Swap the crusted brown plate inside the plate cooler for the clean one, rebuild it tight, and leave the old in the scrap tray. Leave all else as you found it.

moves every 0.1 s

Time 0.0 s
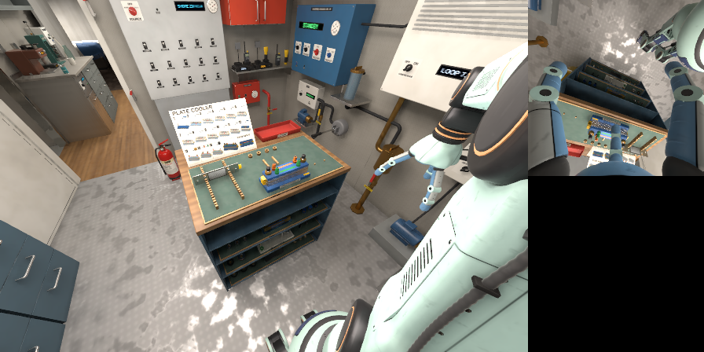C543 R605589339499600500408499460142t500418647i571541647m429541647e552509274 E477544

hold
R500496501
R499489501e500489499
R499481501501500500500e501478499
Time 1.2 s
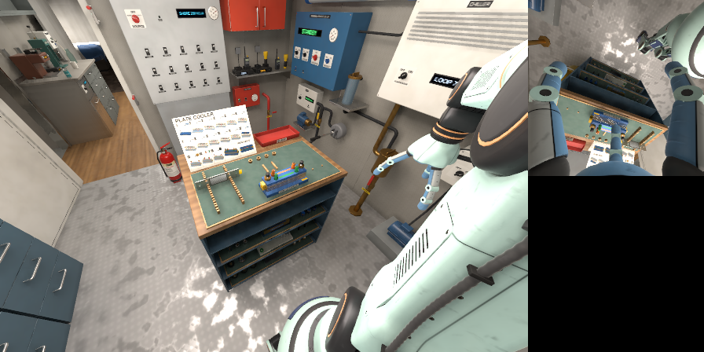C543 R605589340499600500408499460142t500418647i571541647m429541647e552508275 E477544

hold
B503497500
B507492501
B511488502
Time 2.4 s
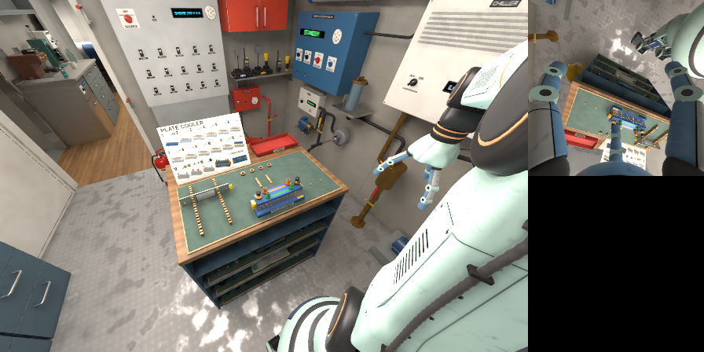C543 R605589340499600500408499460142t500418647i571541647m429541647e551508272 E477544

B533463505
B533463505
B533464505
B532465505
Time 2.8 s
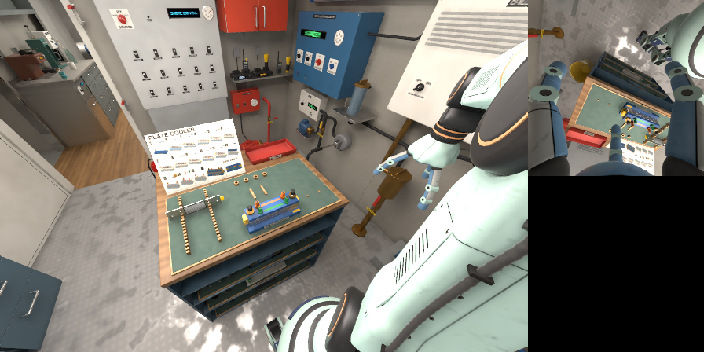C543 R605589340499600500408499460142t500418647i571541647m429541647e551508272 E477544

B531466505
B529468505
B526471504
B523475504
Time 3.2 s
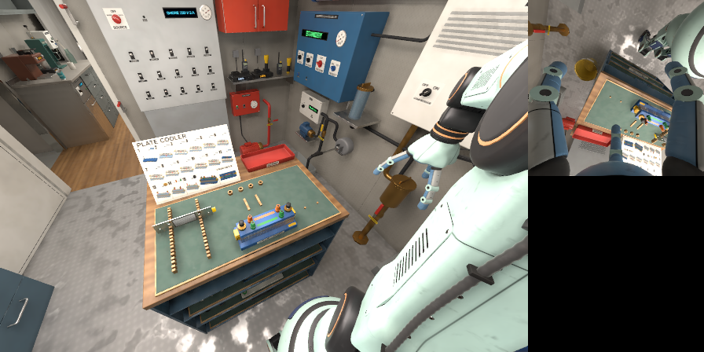C543 R605589340499600500408499460142t500418647i571541647m429541647e552508274 E477544

B520478503
B516481503
B513486502
B509491501
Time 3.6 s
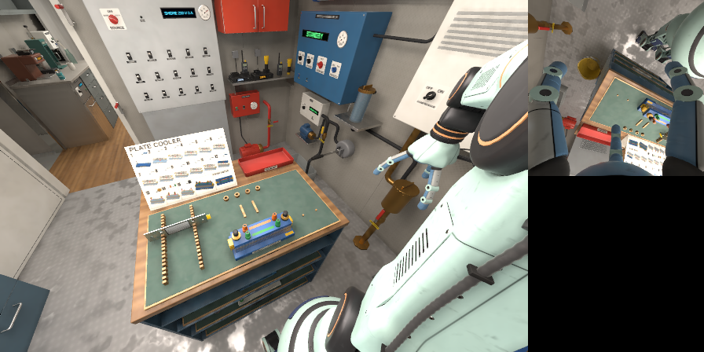C543 R605589340499600500408499460142t500418647i571541647m429541647e552508273 E477544

B505495501
hold
hold
hold
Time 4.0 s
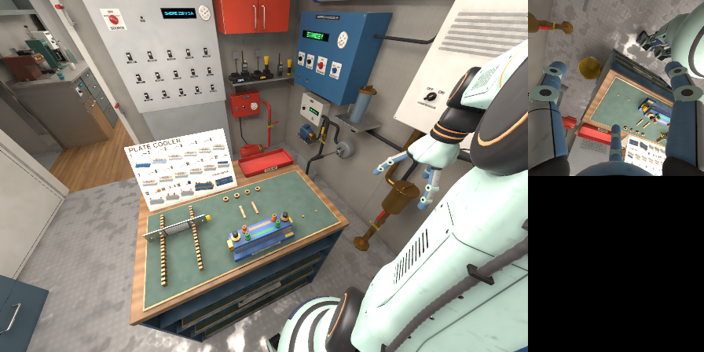C543 R605589340499600500408499460142t500418647i571541647m429541647e553508275 E477544

hold
hold
hold
hold
E502501
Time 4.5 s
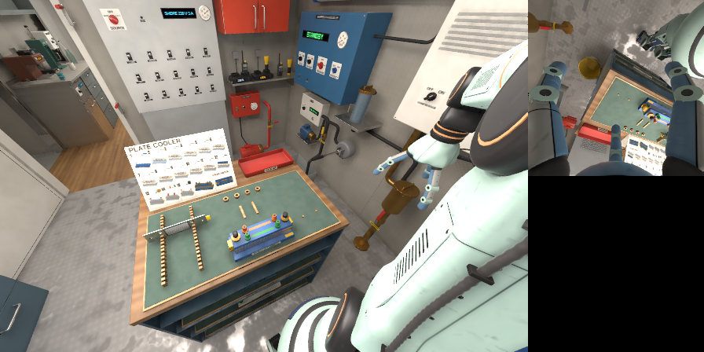C543 R605589340499600500408499460142t500418647i571541647m429541647e553508275 E477544

E518505
E544512
E567518
E571519
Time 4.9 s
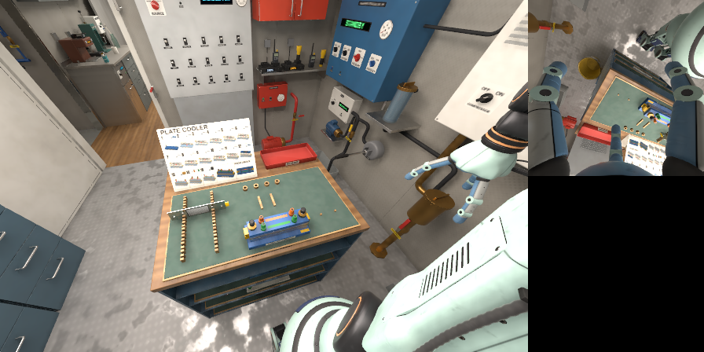C546 R623588319499600500402499478142t500418647i571541647m429541647e560507265 E487547

E553514
hold
hold
hold
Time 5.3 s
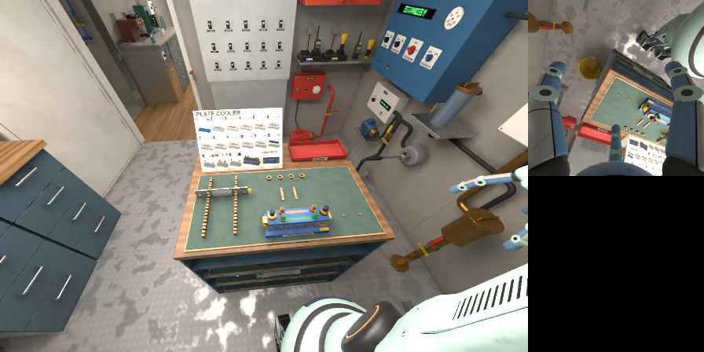C548 R634587302499600500400499492142t500418647i571541647m429541647e564506257 E495549

hold
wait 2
R486504505500503500500t500503500i497498500m503498500
R470507510500507500500t500512500i490494500m510494500
R457510515500511500500i490494500m510494500
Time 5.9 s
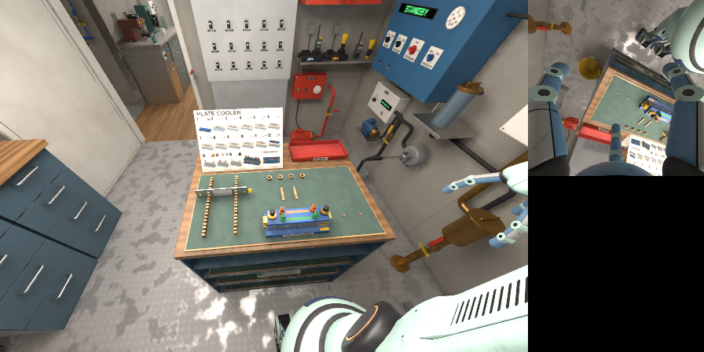C548 R628589304499600500400499497137t500423647i566538647m434538647e560506255 E495549

R450512517500513500500t500510499i491495499m509495499
R447513519501513500500t500506500i491495500m509495500
R446513519501513501500t500505500i490495500m510495500
R446513518501513501500t500505500i490494500m510494500
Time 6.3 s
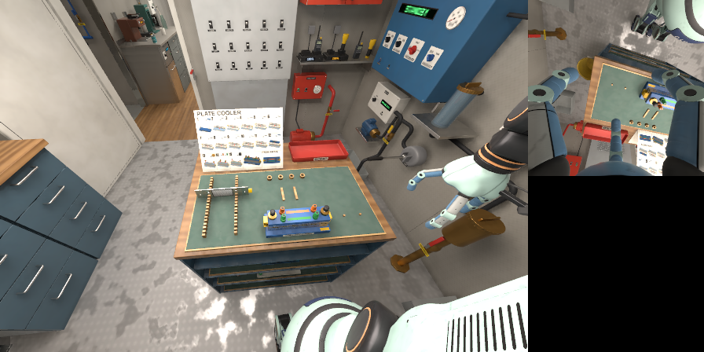C548 R606595312500600500401500517110t500434647i554531647m446531647e553505250 E495549

R446514519500513501500t500507500i490494500m510494500
R446514519500513501500t500508500i490494500m510494500
R446514519501513501500t500508500i490494500m510494500
R446513519501514501500t500508500i490494500m510494500
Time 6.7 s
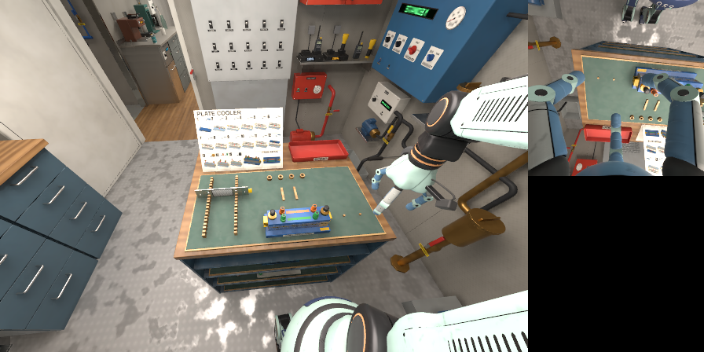C548 R585600319501600499406501533088t500442647i543525647m457525647e551505247 E495549

R446513519501514501500t500509500i489494500m510494500
R445514520501513502500t500509500i489494500m511494500
R445515519501513502500t500511500i489494500m511494500
R446514519501513501500t500512500i491495500m510494500
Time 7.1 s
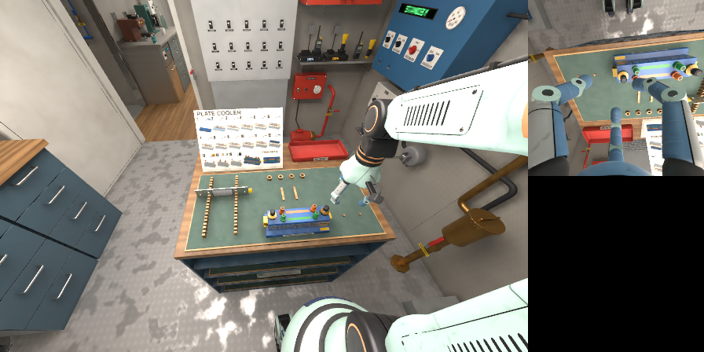C548 R559607328501600500416501554058t500455647i529517647m471517647e552505251 E495549

R445514519501513501500t500512500i495497500m505497500
R446514519500513502500t500512500i497498500m503498500
R445514519500514502500t500501499i497498499m503498499
R445514519501514502500t500503498i493496497m507496497
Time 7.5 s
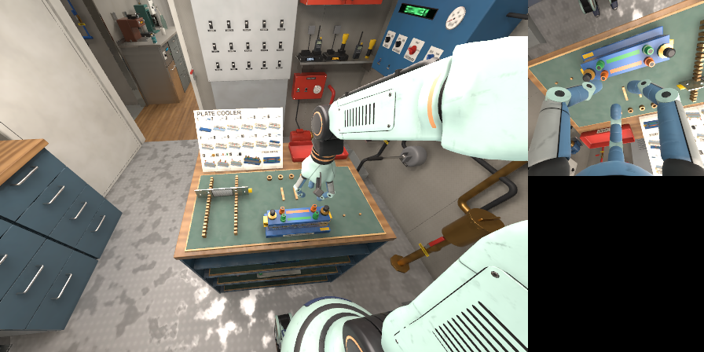C548 R536613336501600499428501570041t500468647i523513647m477513647e550507263 E495549

R445514519501513501500t500502499i498499499m502499499
R446514519500513501500t500507499i496498498m504498498
R446515520500514502500t500509498i493496497m507496497
R446515520501513502500t500509498i490494496m510495496
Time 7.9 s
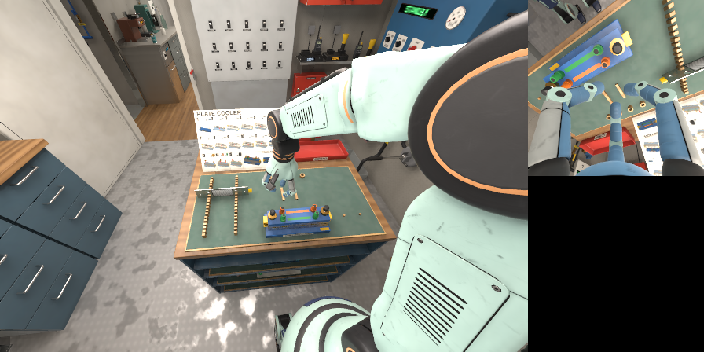C548 R512619344501600499444501583028t500474645i517510644m483510644e541512276 E495549

R446515519501513501500t500500502i505503503m495503503
R446514519501513501500
R446514519500513501500
R446515519500514501500i504502501m496502501
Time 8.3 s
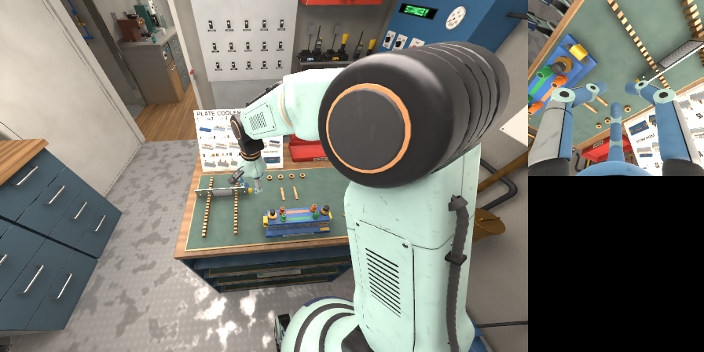C548 R489625352501600499462501592033t500474647i521512647m479512647e528520288 E495549

R446515519501514501500
R446515519501513501500
R446515519501513501500
R451518518500512501500
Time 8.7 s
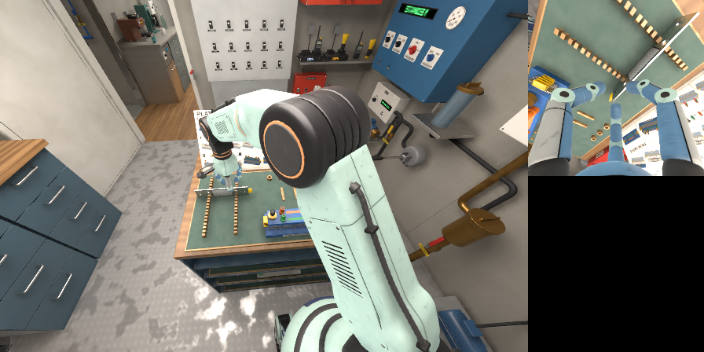C548 R466631360501600500481501598036t500474647i523513647m477513647e514533298 E495549

R458520516500511501500
R473521510501507501500
R488520505501503501500
R497512502
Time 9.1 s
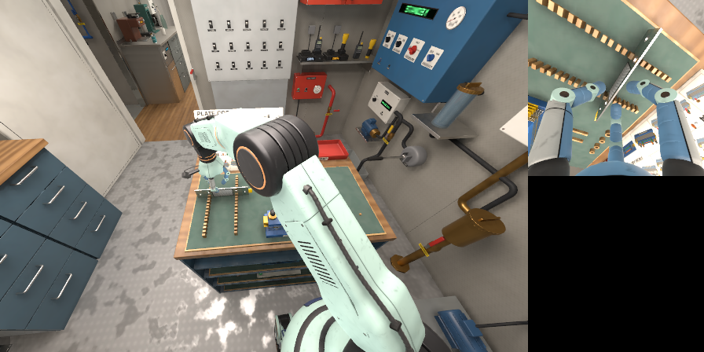C548 R453640364501600499492501600036t500474647i523513647m477513647e505545303 E495549

R500505501
hold
hold
hold
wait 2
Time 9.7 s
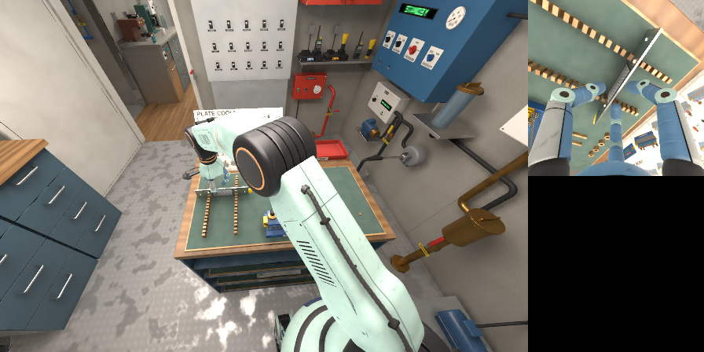C548 R453641364500600500492500600036t500474647i523513647m477513647e505546304 E495549

R505502507
R508505513500499500500
R507513510
R502520504
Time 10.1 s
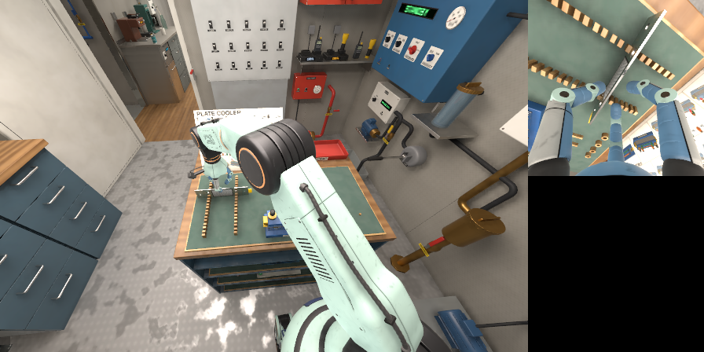C548 R455645368500600499491501600036t500474647i523513647m477513647e505548306 E495549

R500519500
R500513500
R500507500
R500503500
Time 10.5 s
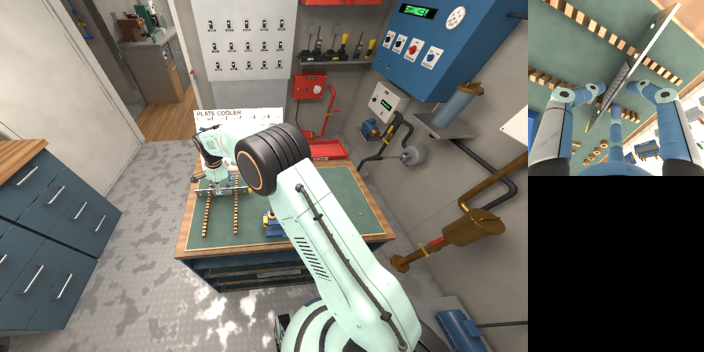C548 R455650368500600500491500600036t500474647i523513647m477513647e504551307 E495549

hold
hold
Rt500505500i495497500m505497500
hold
Rt500505500i495497500m505497500
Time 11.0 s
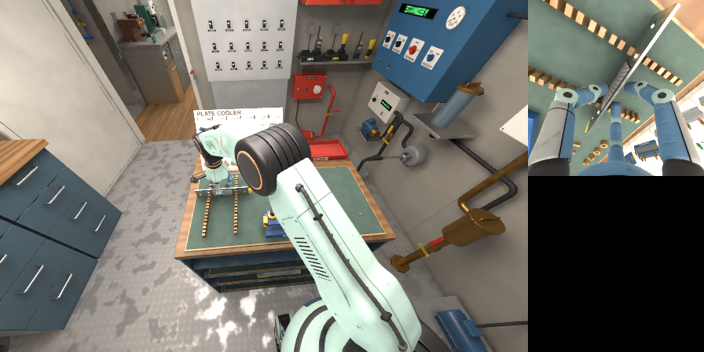C548 R455650368500600500491500600027t500478647i519511647m481511647e504551307 E495549

Rt500505500i495497500m505497500
Rt500505500i495497500m505497500
Rt500505500i495497500m505497500
Rt500505500i495497500m505497500
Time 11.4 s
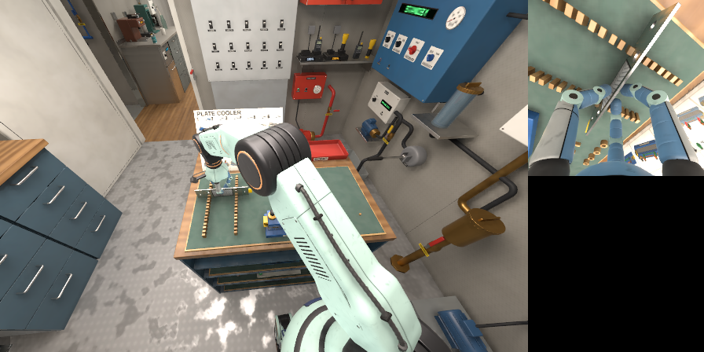C548 R455650368500600500491500600016t500484647i514508647m486508647e504551307 E495549

Rt500505500i495497500m505497500
Rt500505500i495497500m505497500
Rt500505500i494497500m506497500
Rt500500499i494497499m501499499
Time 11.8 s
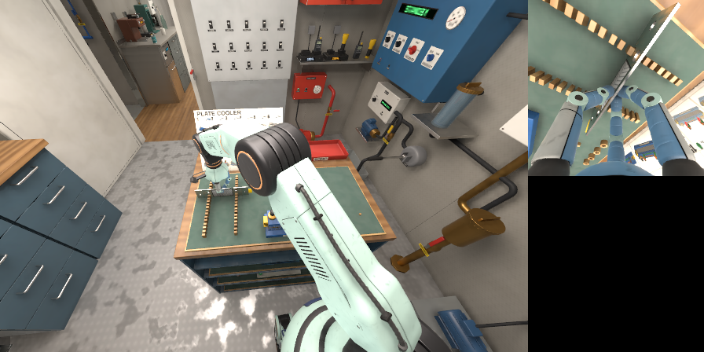C548 R455650368500600500491500600005t500489648i508506648m492506648e504551307 E495549

Rt500503498i496497497m504497497
Rt500507496i494495495m507494495
Rt500512495i491493493m511492493
Rt500512494i490492493m511492493
R500499500
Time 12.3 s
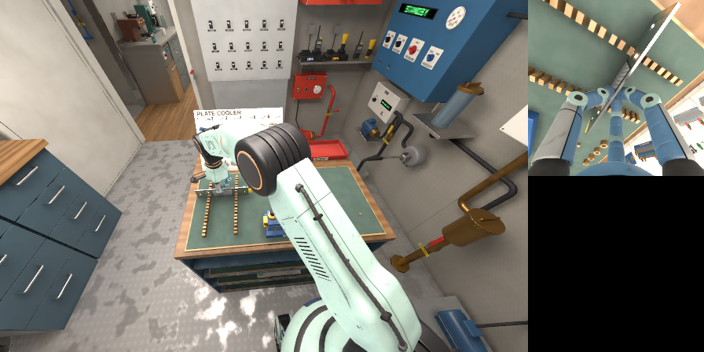C548 R455650368500600500491500600001t500489647i506505646m494504646e504551307 E495549

R500494500
R500488500
R500485500
R500484500
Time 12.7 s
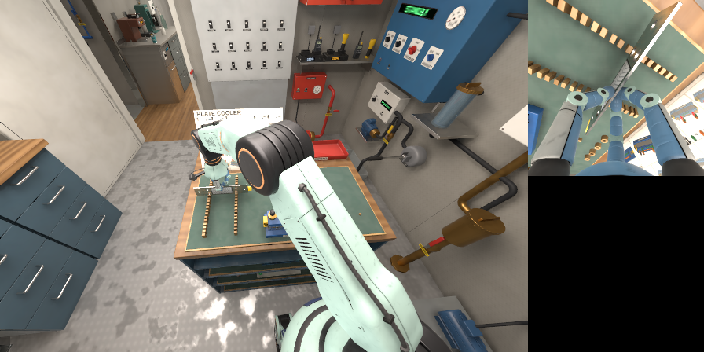C548 R455645368500600500491500600001t500489647i506505646m494505646e505549306 E495549

R500483500i491491494m509491494
R501483500
R508486501499500500500
R518489502497500500500
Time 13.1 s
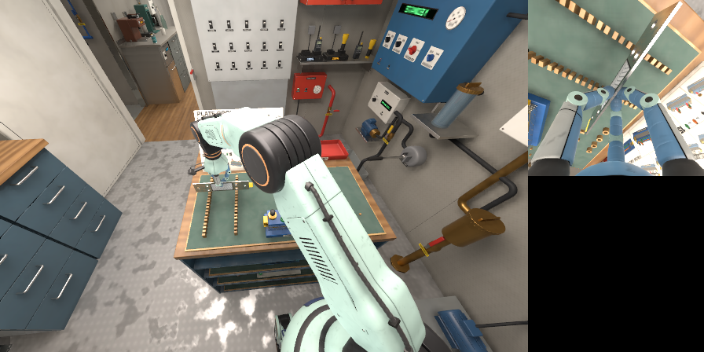C548 R458638368500600499491501600001t500489647i506504646m494504646e507546305 E495549

R532494503495500499500
R543500504493500499500
R548503505492500499500i492491493
R550503505491500499500
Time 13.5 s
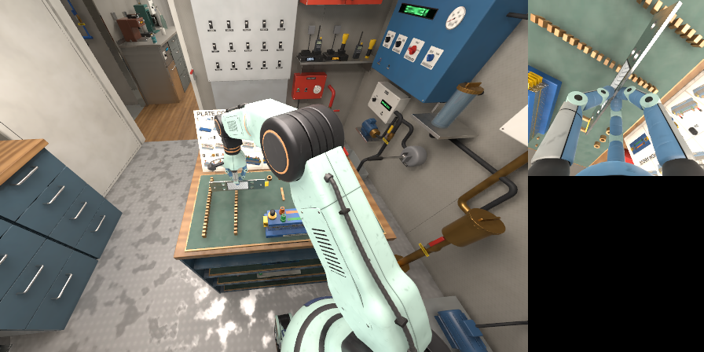C548 R474638369501600490491510599001t500489647i506504646m494504646e515543308 E495549

R549503504492500499500
R549502504492500499500
R549502504492500498500
R549503505492500498500t500511495i489493493m511493493
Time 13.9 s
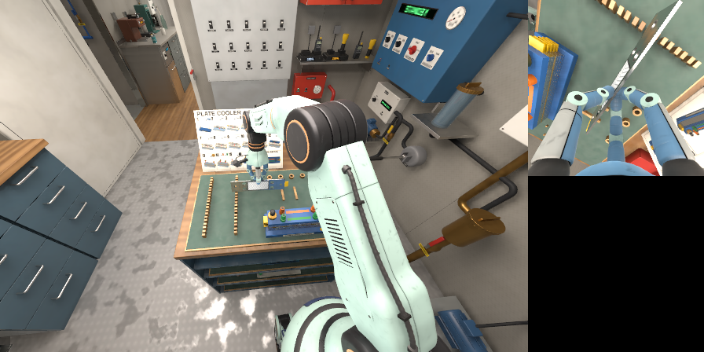C548 R498639371502597477491523597001t500489647i506504646m494504646e525542312 E495549

R549503505492500499500
R549503504492500499500
R549503504492500498500
R547503504492500498500
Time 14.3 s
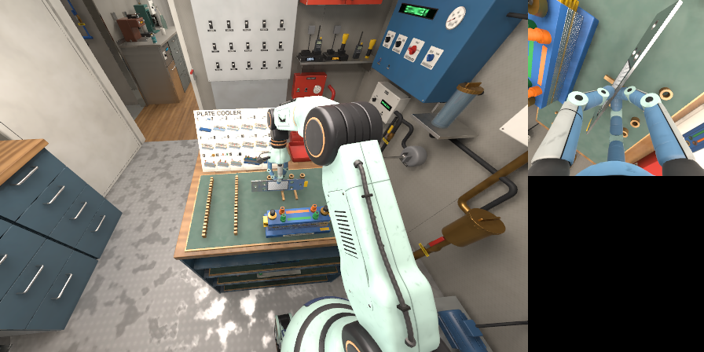C548 R516641372503594467492533594001t500489647i506504646m494504646e534545318 E495549

R539506503493500499500
R528510502495500499500
R516513502497499499500
R507514501
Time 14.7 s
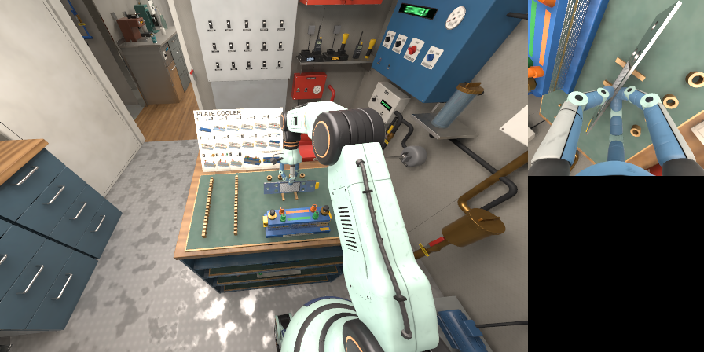C548 R530645373504591459491541591001t500489647i506504646m494504646e540550322 E495549

R502511500
R501507499
R500504500
R500503500
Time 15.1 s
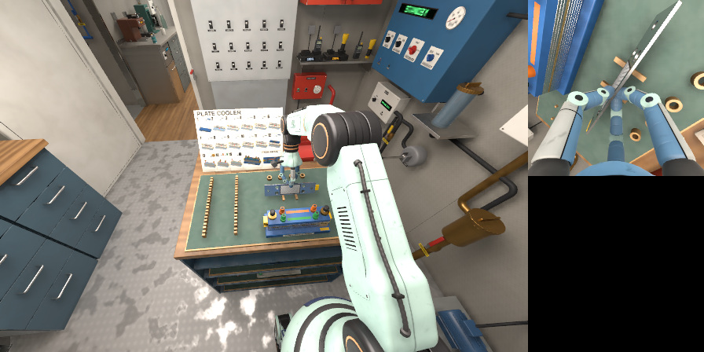C548 R530648373504591459491541591001t500489647i506504646m494504646e540552323 E495549

R499502500
hold
R500501500
hold
Rt500496499i503501500m497501500
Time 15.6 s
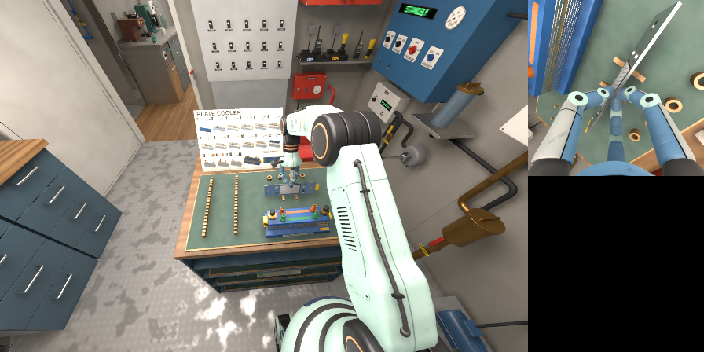C548 R530648373504591459491541591001t500489647i506504646m494504646e540552323 E495549

hold
R500501500t500496499i503501500m497501500
Rt500496500i503501500m497501500
Rt500496500i503501500m497501500
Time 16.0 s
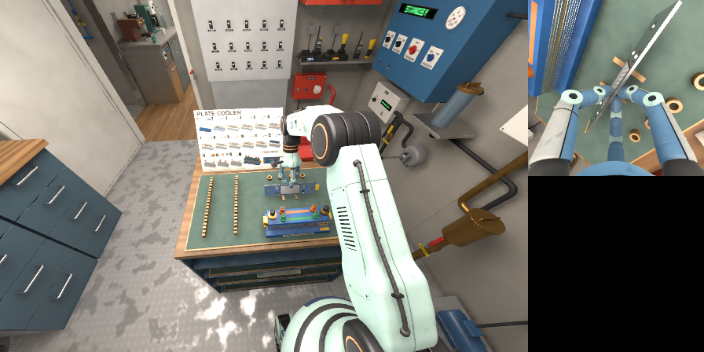C548 R530649373504591459491541591008t500484646i509506646m491506646e540552323 E495549

Rt500496499i504502500m496502500
Rt500495500i504502501m497502501
Rt500494501
Rt500493501
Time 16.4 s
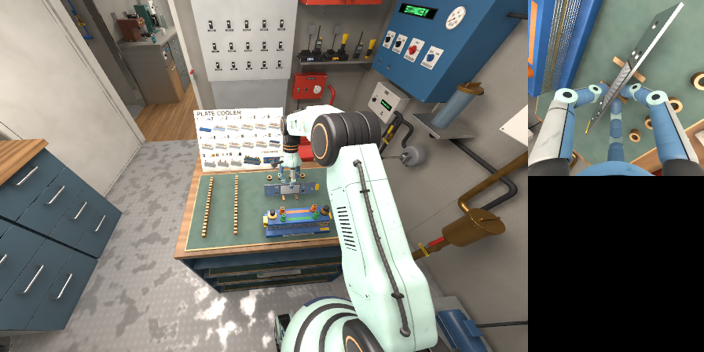C548 R530649373504591459491541591018t500478646i513508647m487508647e540552323 E495549

Rt500493501m499500500
Rt500493501
Rt500493501
Rt500493500
